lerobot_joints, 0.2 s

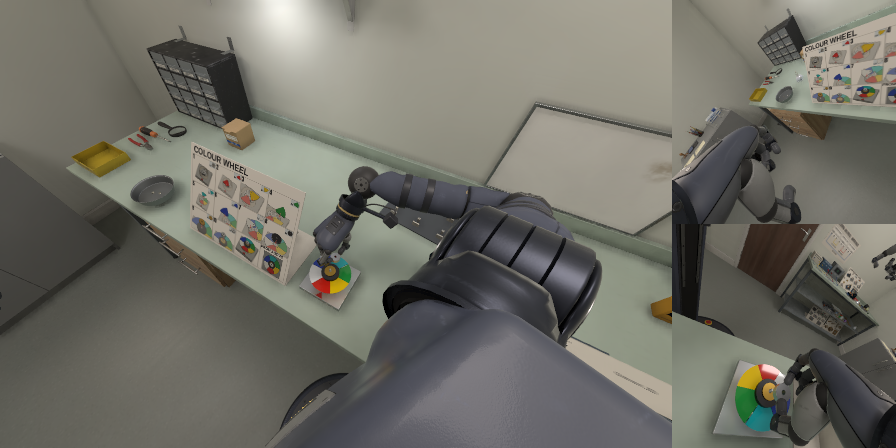R joints -8 62 -8 116 91 -72 -66, 345 -289 123, 0 -1 -100, 6 100 -1, 11, tips 17 28 107, 18 64 108, 6 45 63, -10 43 56, -22 41 51. L joints 68 61 -57 120 68 -75 32, 511 221 337, 0 0 -100, -92 39 0, 31, tips 16 -15 107, 16 -79 108, 6 -44 74, -10 -40 66, -21 -39 59. Torso joints 798. Head -45 52. Camera 104 -53 703, 43 -43 -79, -71 -71 0
{"right_j1.pos": -7.8, "right_j2.pos": 61.7, "right_j3.pos": -8.0, "right_j4.pos": 115.7, "right_j5.pos": 90.7, "right_j6.pos": -71.7, "right_j7.pos": -66.4, "right_grip.pos": 12, "right_thumb_x.pos": 17.3, "right_thumb_y.pos": 28.4, "right_thumb_z.pos": 106.8, "right_index_x.pos": 17.6, "right_index_y.pos": 64.2, "right_index_z.pos": 107.8, "right_middle_x.pos": 6.2, "right_middle_y.pos": 45.4, "right_middle_z.pos": 62.6, "right_ring_x.pos": -10.1, "right_ring_y.pos": 42.8, "right_ring_z.pos": 56.2, "right_little_x.pos": -22.0, "right_little_y.pos": 41.4, "right_little_z.pos": 50.9, "left_j1.pos": 68.1, "left_j2.pos": 61.5, "left_j3.pos": -57.2, "left_j4.pos": 119.8, "left_j5.pos": 68.2, "left_j6.pos": -75.0, "left_j7.pos": 31.9, "left_grip.pos": 32, "left_thumb_x.pos": 16.0, "left_thumb_y.pos": -15.2, "left_thumb_z.pos": 107.3, "left_index_x.pos": 15.9, "left_index_y.pos": -78.5, "left_index_z.pos": 107.9, "left_middle_x.pos": 6.0, "left_middle_y.pos": -43.7, "left_middle_z.pos": 74.3, "left_ring_x.pos": -9.9, "left_ring_y.pos": -40.4, "left_ring_z.pos": 65.9, "left_little_x.pos": -21.2, "left_little_y.pos": -39.4, "left_little_z.pos": 59.3, "t1.pos": 798.3, "pan.pos": -45.0, "tilt.pos": 52.0}

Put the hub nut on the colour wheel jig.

{"right_j1.pos": -1.8, "right_j2.pos": 57.9, "right_j3.pos": -14.9, "right_j4.pos": 112.4, "right_j5.pos": 89.2, "right_j6.pos": -75.4, "right_j7.pos": -72.8, "right_grip.pos": 0, "right_thumb_x.pos": 17.2, "right_thumb_y.pos": 32.6, "right_thumb_z.pos": 104.2, "right_index_x.pos": 18.6, "right_index_y.pos": 58.4, "right_index_z.pos": 105.0, "right_middle_x.pos": 6.2, "right_middle_y.pos": 45.5, "right_middle_z.pos": 62.6, "right_ring_x.pos": -10.4, "right_ring_y.pos": 42.9, "right_ring_z.pos": 56.5, "right_little_x.pos": -21.7, "right_little_y.pos": 41.4, "right_little_z.pos": 50.8, "left_j1.pos": 68.1, "left_j2.pos": 61.5, "left_j3.pos": -57.2, "left_j4.pos": 119.9, "left_j5.pos": 68.2, "left_j6.pos": -75.0, "left_j7.pos": 32.0, "left_grip.pos": 33, "left_thumb_x.pos": 15.9, "left_thumb_y.pos": -15.1, "left_thumb_z.pos": 107.2, "left_index_x.pos": 15.3, "left_index_y.pos": -79.0, "left_index_z.pos": 107.6, "left_middle_x.pos": 6.1, "left_middle_y.pos": -43.7, "left_middle_z.pos": 73.7, "left_ring_x.pos": -10.0, "left_ring_y.pos": -40.6, "left_ring_z.pos": 65.9, "left_little_x.pos": -20.9, "left_little_y.pos": -39.4, "left_little_z.pos": 59.3, "t1.pos": 798.3, "pan.pos": -44.9, "tilt.pos": 52.0}
